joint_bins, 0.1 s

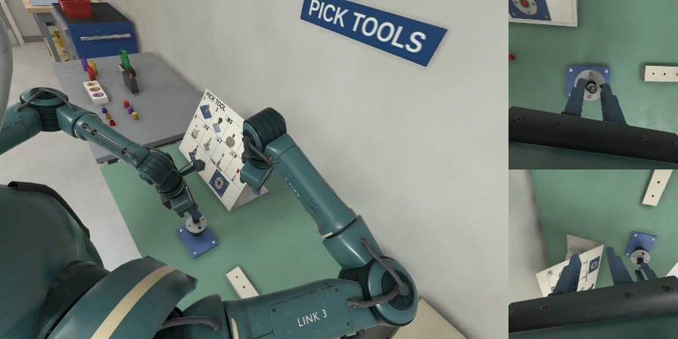R joints 79 54 -60 118 -103 102 158, 454 -226 307, 32 1 -95, -93 17 -32, 40. L joints 86 15 -101 109 63 -67 -121, 409 -57 150, 29 -26 -92, -66 -75 0, 25. Torso joints 495. Base. Camera 29 -320 747, 71 20 -68, 37 -92 11

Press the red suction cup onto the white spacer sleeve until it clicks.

128 128 128 128 128 128 128 92 128 128 128 128 128 128 128 59 128 128 128 128
